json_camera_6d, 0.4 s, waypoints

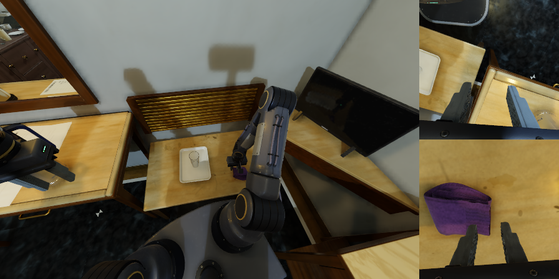R 158 183 893, 0 61 79, -99 10 -7, 30. L -382 103 348, 0 62 79, -91 33 -26, 46. Base. Head -25 52. Camera 1361, 0 -61 -79
{"right": {"position": [0.158, 0.183, 0.893], "rotation": [0.123, 0.788, -0.603, -0.992, 0.099, -0.072], "gripper": 0.030}, "left": {"position": [-0.382, 0.103, 0.348], "rotation": [0.422, 0.714, -0.558, -0.906, 0.330, -0.264], "gripper": 0.046}, "base": [0.000, 0.000, 0.000], "head": [-0.436, 0.908]}

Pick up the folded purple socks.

{"right": {"position": [0.186, 0.177, 0.884], "rotation": [0.640, 0.611, -0.465, -0.768, 0.504, -0.395], "gripper": 0.030}, "left": {"position": [-0.382, 0.103, 0.348], "rotation": [0.423, 0.714, -0.558, -0.906, 0.330, -0.264], "gripper": 0.046}, "base": [0.000, 0.000, 0.000], "head": [-0.435, 0.908]}
